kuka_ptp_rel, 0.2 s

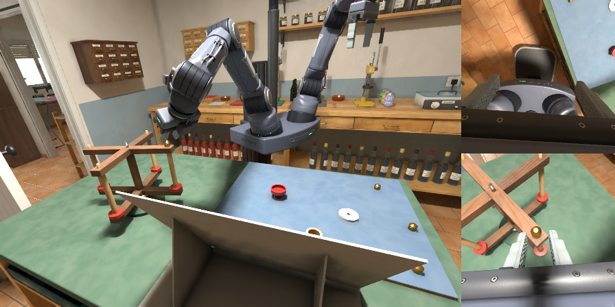R joints 57 27 4 66 -51 97 -54, 175 -674 257, -70 -9 -71, -12 99 0, 31. L joints -46 27 2 60 -15 108 45, 378 -8 469, 0 0 -100, 0 -100 0, 110. Torso joints 594. Base. Camera 766 -880 459, -74 53 -42, 61 79 -7

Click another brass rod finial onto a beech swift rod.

R: PTP_REL {A1 -4.40, A2 0.20, A3 0.98, A4 0.71, A5 -0.71, A6 1.90, A7 1.94}
